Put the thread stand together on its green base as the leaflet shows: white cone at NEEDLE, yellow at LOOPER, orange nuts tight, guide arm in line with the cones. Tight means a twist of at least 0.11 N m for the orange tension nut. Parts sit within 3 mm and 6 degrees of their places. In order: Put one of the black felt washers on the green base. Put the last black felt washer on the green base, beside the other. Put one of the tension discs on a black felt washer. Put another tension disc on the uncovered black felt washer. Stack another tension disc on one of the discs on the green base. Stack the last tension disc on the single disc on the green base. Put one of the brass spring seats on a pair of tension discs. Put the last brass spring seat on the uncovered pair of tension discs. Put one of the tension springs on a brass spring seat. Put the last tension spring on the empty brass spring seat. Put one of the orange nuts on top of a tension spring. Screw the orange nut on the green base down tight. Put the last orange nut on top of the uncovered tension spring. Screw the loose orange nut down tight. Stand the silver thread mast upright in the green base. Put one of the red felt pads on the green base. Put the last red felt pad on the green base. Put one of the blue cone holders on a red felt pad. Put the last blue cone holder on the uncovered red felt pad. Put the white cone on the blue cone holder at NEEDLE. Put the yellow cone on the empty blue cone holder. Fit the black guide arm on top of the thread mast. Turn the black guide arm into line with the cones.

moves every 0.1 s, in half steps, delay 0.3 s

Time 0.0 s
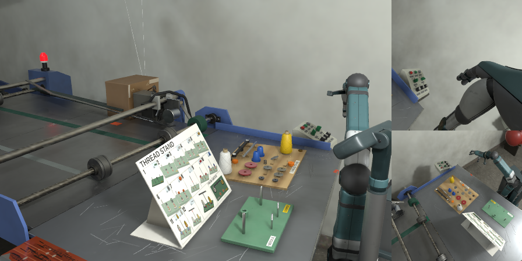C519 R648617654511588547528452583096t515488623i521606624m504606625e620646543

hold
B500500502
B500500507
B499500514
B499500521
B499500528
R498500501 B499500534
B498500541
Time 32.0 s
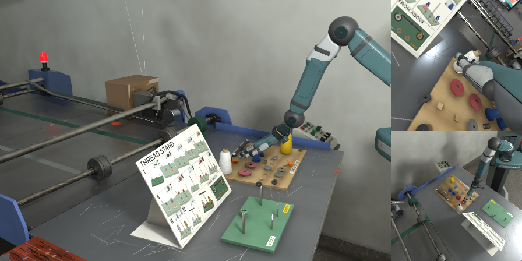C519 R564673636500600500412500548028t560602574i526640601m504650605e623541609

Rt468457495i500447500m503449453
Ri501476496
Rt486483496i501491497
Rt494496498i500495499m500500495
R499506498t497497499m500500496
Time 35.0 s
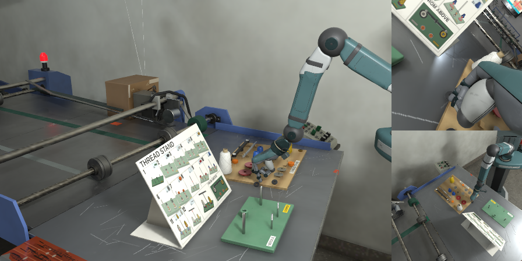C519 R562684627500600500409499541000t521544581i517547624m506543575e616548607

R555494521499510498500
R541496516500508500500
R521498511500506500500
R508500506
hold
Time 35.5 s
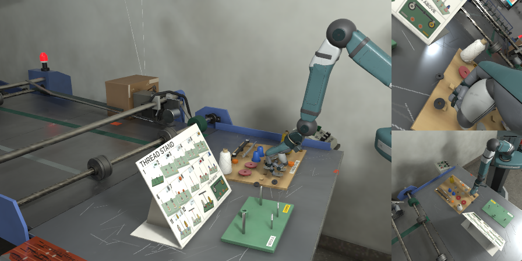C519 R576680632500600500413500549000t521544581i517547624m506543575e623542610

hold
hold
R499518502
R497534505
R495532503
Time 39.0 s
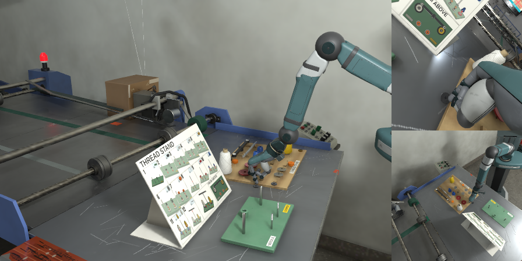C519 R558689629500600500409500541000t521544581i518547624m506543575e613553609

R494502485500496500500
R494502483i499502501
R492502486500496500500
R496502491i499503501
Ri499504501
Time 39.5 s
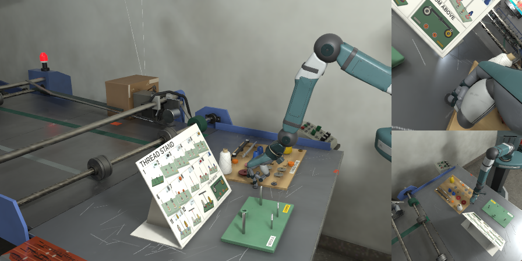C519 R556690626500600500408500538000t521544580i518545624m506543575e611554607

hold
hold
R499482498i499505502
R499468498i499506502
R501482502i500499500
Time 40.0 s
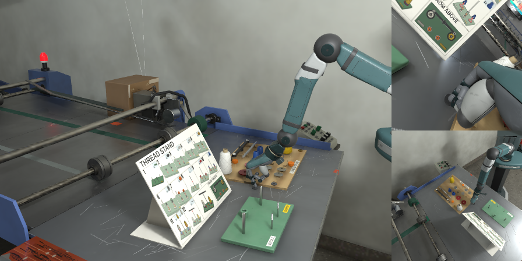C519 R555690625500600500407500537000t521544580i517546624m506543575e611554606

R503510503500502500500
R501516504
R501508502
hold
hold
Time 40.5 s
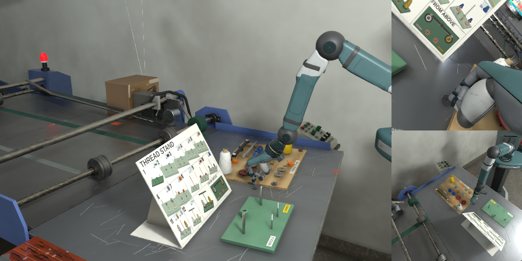C519 R556688625500600500407500538000t521544580i517548625m506543575e612552606

Rt500501502i500503501
Rt499498518i498517504
Rt497481538i497538504
Rt495458541i498546500
Rt496447526i500542496
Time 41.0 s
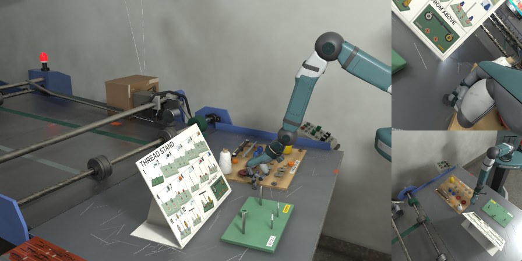C519 R556688625500600500407500538000t521544582i517549625m506543575e612553606

Rt498462508
Rt499480498
Rt499492498
hold
hold
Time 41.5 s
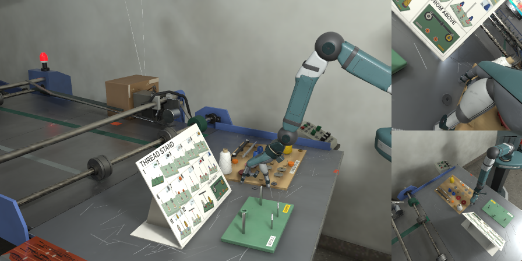C519 R556688625500600500407500538065t516493625i515604624m506543575e612553606

R500504500t500514501i500486501
R500506500t500516501i499483499
R498508501t500514499i499485496
R498508501t500509493i500486484
R501508502t500511486i501488484
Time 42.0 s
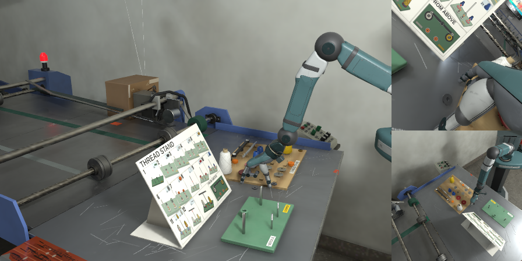C519 R556688625500600500407500538061t515495624i515597625m506543575e612553606

R501508502t501511484i502490488
R499508502t501511488i501491496
R498508501t501511494i500495499
R500506500t500505499i500499500
R500506500t500503499i501495499m500500499
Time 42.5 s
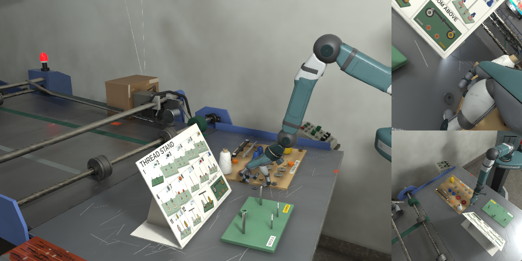C519 R555691625500600500407500538030t516514610i516576608m506543575e611555607

R500508500i500498500
R500508500t500502499
R502508499t501501500
R502508499t501503499i501496498m500500499
R500508500t501501500i500501500m500500501
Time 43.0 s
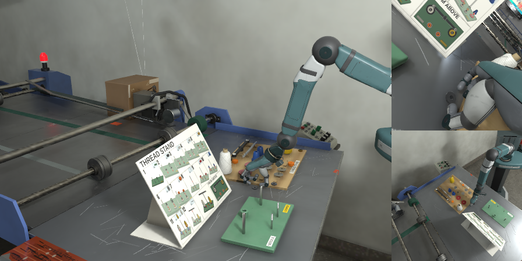C519 R555692625500600500407500538019t516522606i517569607m506543574e610556607

R498506501i500501500
hold
hold
R500500500
hold
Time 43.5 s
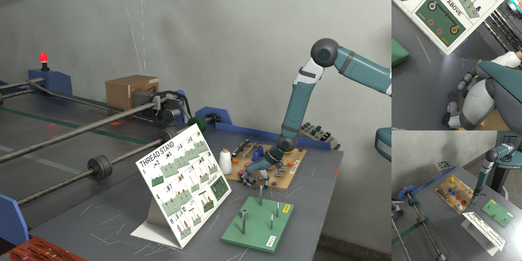C519 R555694625500600500407500538017t517524606i517570607m506543574e609558607

Rt500505500i500496500
hold
Ri500496500
Ri500495500
Rt500501500
Rt500501500i500495500
Rt500502500i500495500
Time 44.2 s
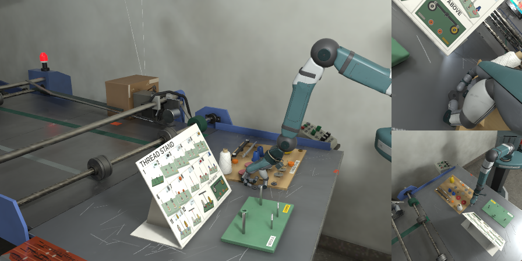C519 R555694625500600500407500538011t517528606i517566607m506543575e609558607

Rt500503500
Rt500500499i500499499m500500499
Rt501503498i501497498m500500497
hold
Rt501505498i501496498m500500497
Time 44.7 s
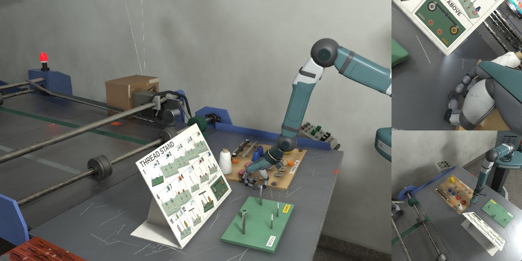C519 R555694625500600500407500538008t517529607i518562608m506543575e609558607

Rt500504498m500500497
Rm500500497
Rm500500497
R500500500
R500496500m500500497
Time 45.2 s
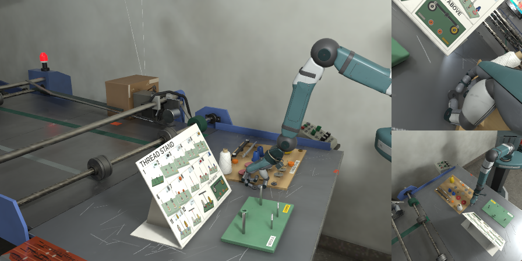C519 R555694625500600500407500538008t518530606i518563608m506543570e609558607

R500492500
R500486500m500500497
R500484500
R500482500m500501498
R502482499
hold
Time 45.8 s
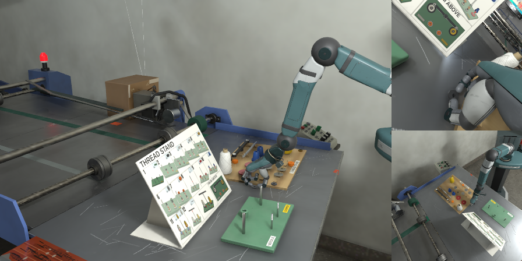C519 R555693625500600500407500538008t518530607i518563608m506543566e610557607

R500496500m500501499
hold
hold
R499476496
R499450490500498500500
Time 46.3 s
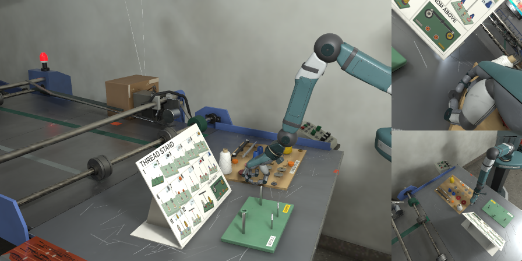C519 R555689625500600500407500538008t518530607i518563608m506544564e611554606

R500432469500494500500
R502432446500490500500
R503440425500484500500
R501454409499480498500
R500466399499478498500
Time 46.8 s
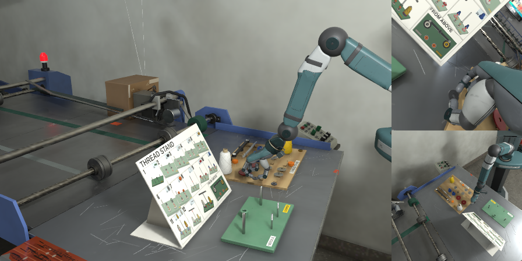C519 R555681623500600500407500536009t518530607i518563608m506545563e615547603

R499472395498478501500
R501478392498478501500
R501484392500476500500
R500486390499476498500
R500486390498476499500
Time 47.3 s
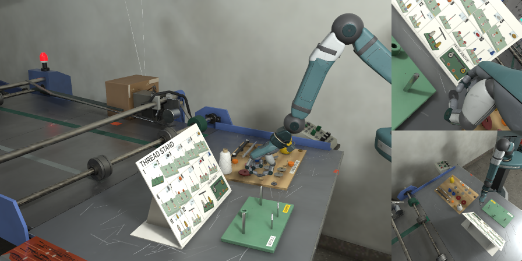C519 R556669600500600501402500520009t518530607i518563608m506545563e621537591

R502486388498476501500
R502488388498476501500
R502488390500476500500
R503490392500476500500
R502496398500478500500
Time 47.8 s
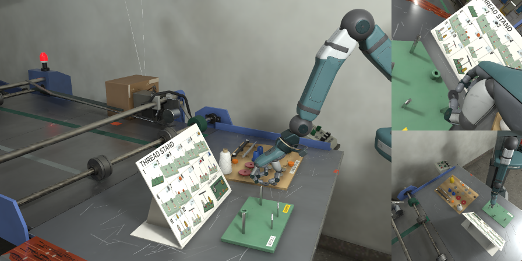C519 R557665573500600500400500498009t518530606i518563608m506545563e623533578

R501506409498482501500
R502520435498488501500
R501530465500492500500
R502522485
hold
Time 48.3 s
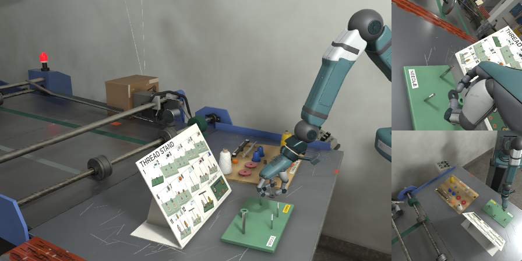C519 R557664548500600500402500478009t518530606i518563608m506545563e624533567

R501500498
hold
hold
R497514503500502500500
R495528505
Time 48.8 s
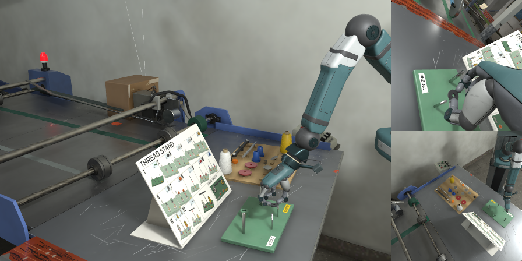C519 R558668543500600500403500475009t518530606i518563608m506545563e622536564

R495534505500502500500
R495530503
R499518502
hold
hold
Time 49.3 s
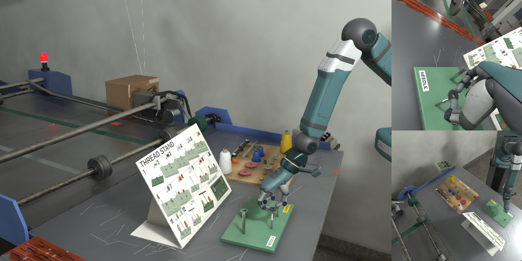C519 R557673544500600500403500476009t518530606i518563608m506545563e619539563

hold
R501504502
R501508502
R500510500
R500508500
R500504500
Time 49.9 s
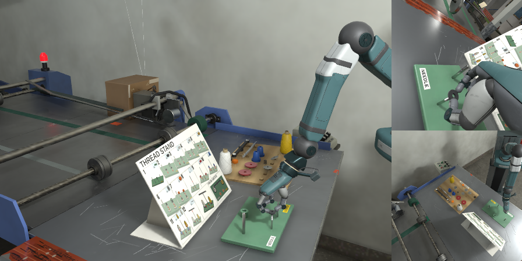C519 R557675544500600500403500476009t518530606i518563608m506545563e617541563

hold
hold
R501518502
R502536501
R502546501
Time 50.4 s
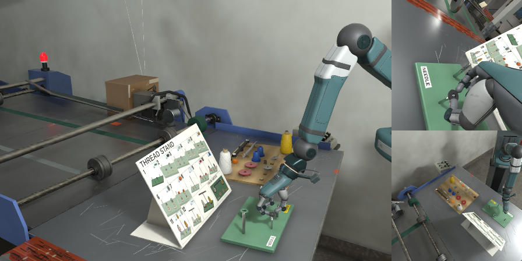C519 R557677544500600500403500476009t518530606i518563608m506545563e616543563

R500546500
R500542500
R500534500
R500520500
R502508501
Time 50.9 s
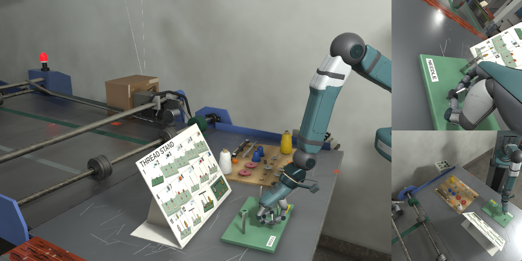C519 R557686545500600500403500476008t518530606i518563608m506545563e611549562

hold
hold
Rt500502499i501496499
Rt500501500i500499500
Rt500499500i500501500
Rt500496501i500503500
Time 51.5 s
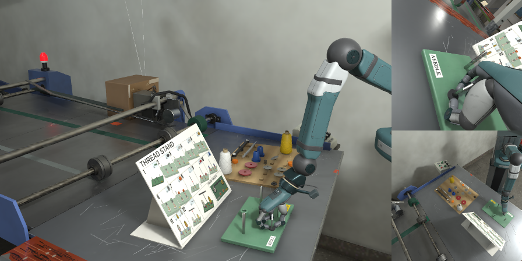C519 R557690545500600500403500476008t518531606i518563607m506545563e609553561

Rt499494501i499506500
R500500500t499494500i499507500m500499505
Rm500498507
Rm500498508
R500494500m500500506
